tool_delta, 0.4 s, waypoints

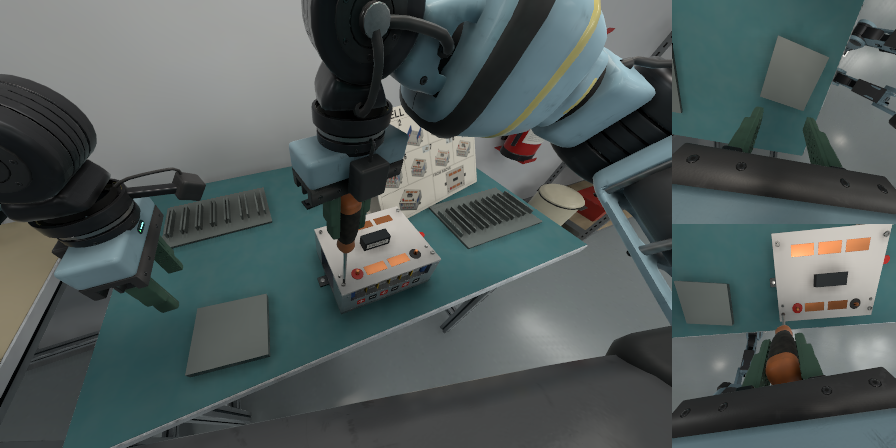R 14 222 208, 0 100 1, 87 0 49, 29. L -232 285 153, 0 100 -1, 35 -1 -94, 52. Base. Head -9 47. Camera 477, 0 73 68, 100 0 0

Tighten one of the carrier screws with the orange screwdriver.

R499500510500500514471 L500500500 B500500500
